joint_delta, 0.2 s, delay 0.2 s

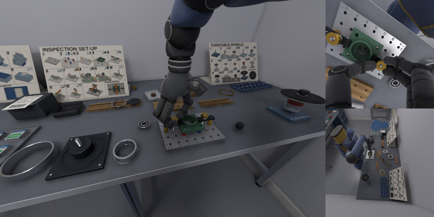R joints 138 33 -93 136 -74 44 71, 438 -67 60, 0 0 -100, -61 79 0, 14, tips 0 -19 158, 15 18 160, -15 17 160. Torso joints 281. Base. Head -3 34. Camera 141 -8 316, 83 -4 -56, -5 -100 0

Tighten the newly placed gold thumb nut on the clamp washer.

R491500508502492499947486t500506497i500493496m500493497 T503 B500500500
